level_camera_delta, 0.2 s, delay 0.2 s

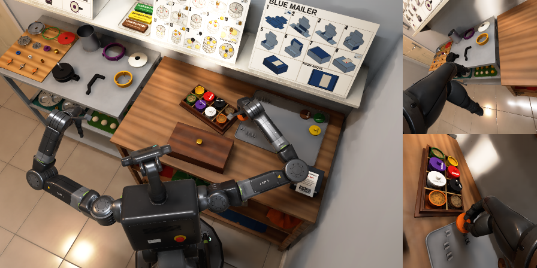R 165 1367 881, 10 99 5, -27 -2 96, 3, tips 16 36 124, 24 54 125, 6 56 125, -10 42 56, -22 42 51. L -564 1243 761, 0 100 0, 11 0 -99, 96, tips 15 12 123, 21 -106 124, 4 -106 125, -13 -107 122, -28 -104 102. Base. Camera 1471, -2 87 49, 100 3 0

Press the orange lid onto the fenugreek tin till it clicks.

R399493500503499497497t499509497i498496499m500494497r500501499l500500500 L500500500500500500500 B500500500
